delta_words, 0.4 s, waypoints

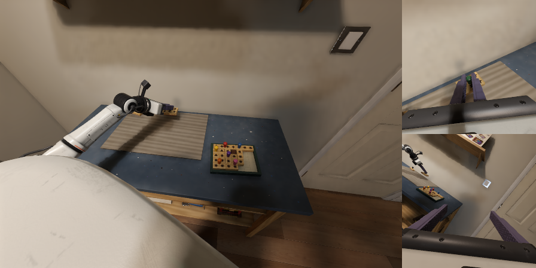R 467 282 -90, -5 7 100, 91 -40 8, 128. L -166 429 620, 40 56 72, 87 0 -48, 16. Base. Head 33 46. Camera 525, 0 71 70, 100 0 0

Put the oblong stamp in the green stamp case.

R right 0 tipaway 0 L right 82 up 7 near 65 cw 26 close 15 B500500500
